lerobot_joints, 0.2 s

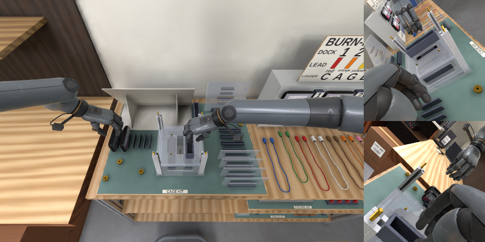R joints 67 62 -89 111 111 -27 -56, 490 -57 197, 10 15 -98, -6 99 14, 13, tips 16 32 124, 25 62 125, 6 61 124, -14 61 121. L joints 75 80 -98 97 138 -43 -78, 516 285 212, -1 0 -100, -16 99 0, 33, tips 16 -22 124, 26 -72 125, 6 -71 125, -15 -72 121. Torso joints 887. Base. Head -1 52. Camera 126 -1 775, 62 -1 -78, -1 -100 0
{"right_j1.pos": 66.6, "right_j2.pos": 62.4, "right_j3.pos": -88.5, "right_j4.pos": 110.9, "right_j5.pos": 111.3, "right_j6.pos": -26.7, "right_j7.pos": -55.9, "right_grip.pos": 13, "right_thumb_x.pos": 16.4, "right_thumb_y.pos": 32.0, "right_thumb_z.pos": 124.0, "right_index_x.pos": 24.8, "right_index_y.pos": 61.5, "right_index_z.pos": 124.9, "right_middle_x.pos": 5.6, "right_middle_y.pos": 61.1, "right_middle_z.pos": 124.4, "right_ring_x.pos": -13.9, "right_ring_y.pos": 61.5, "right_ring_z.pos": 120.6, "left_j1.pos": 74.6, "left_j2.pos": 79.9, "left_j3.pos": -98.1, "left_j4.pos": 97.4, "left_j5.pos": 138.4, "left_j6.pos": -43.4, "left_j7.pos": -77.9, "left_grip.pos": 35, "left_thumb_x.pos": 16.5, "left_thumb_y.pos": -21.9, "left_thumb_z.pos": 123.9, "left_index_x.pos": 25.8, "left_index_y.pos": -71.9, "left_index_z.pos": 124.6, "left_middle_x.pos": 5.6, "left_middle_y.pos": -71.3, "left_middle_z.pos": 124.8, "left_ring_x.pos": -14.8, "left_ring_y.pos": -72.2, "left_ring_z.pos": 121.4, "t1.pos": 886.6, "forward.pos": 0.0, "left.pos": 0.0, "turn_left.pos": 0.0, "pan.pos": -0.6, "tilt.pos": 51.6}

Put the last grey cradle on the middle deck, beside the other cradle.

{"right_j1.pos": 66.6, "right_j2.pos": 62.5, "right_j3.pos": -88.7, "right_j4.pos": 111.2, "right_j5.pos": 111.1, "right_j6.pos": -26.5, "right_j7.pos": -55.7, "right_grip.pos": 14, "right_thumb_x.pos": 16.5, "right_thumb_y.pos": 32.1, "right_thumb_z.pos": 124.0, "right_index_x.pos": 24.5, "right_index_y.pos": 62.2, "right_index_z.pos": 124.2, "right_middle_x.pos": 5.6, "right_middle_y.pos": 61.6, "right_middle_z.pos": 124.4, "right_ring_x.pos": -14.3, "right_ring_y.pos": 62.2, "right_ring_z.pos": 121.3, "left_j1.pos": 74.6, "left_j2.pos": 80.0, "left_j3.pos": -98.2, "left_j4.pos": 97.7, "left_j5.pos": 138.3, "left_j6.pos": -43.3, "left_j7.pos": -77.9, "left_grip.pos": 35, "left_thumb_x.pos": 16.4, "left_thumb_y.pos": -22.0, "left_thumb_z.pos": 123.9, "left_index_x.pos": 26.1, "left_index_y.pos": -71.9, "left_index_z.pos": 124.6, "left_middle_x.pos": 5.6, "left_middle_y.pos": -71.9, "left_middle_z.pos": 124.8, "left_ring_x.pos": -15.1, "left_ring_y.pos": -72.2, "left_ring_z.pos": 121.4, "t1.pos": 886.6, "forward.pos": 0.0, "left.pos": 0.0, "turn_left.pos": 0.0, "pan.pos": -0.6, "tilt.pos": 51.6}
